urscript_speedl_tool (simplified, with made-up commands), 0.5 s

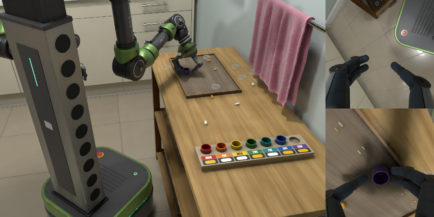R 97 702 1367, -3 100 1, -90 -3 44, 46, tips 0 -32 130, 12 31 131, -12 31 131. L -459 795 1458, 15 94 31, -43 34 -84, 49, tips 0 34 146, 12 -33 147, -12 -33 147. Base. Camera 1482, -1 55 83, 100 3 0

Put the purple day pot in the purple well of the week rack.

right: speedl(in_tool([0.000, 0.000, 0.000, 0.00, 0.00, 0.00]), a=5)
right: rq_move(186)
right: set_thumb([0.000, 0.013, 0.000])
right: set_index([0.000, -0.012, 0.000])
right: set_middle([0.000, -0.012, 0.000])
left: speedl(in_tool([0.000, 0.000, 0.000, 0.00, 0.00, 0.00]), a=5)
left: rq_move(155)
left: set_thumb([0.000, 0.000, 0.000])
left: set_index([0.000, 0.000, 0.000])
left: set_middle([0.000, 0.000, 0.000])
set_base([0.000, 0.000, 0.000])
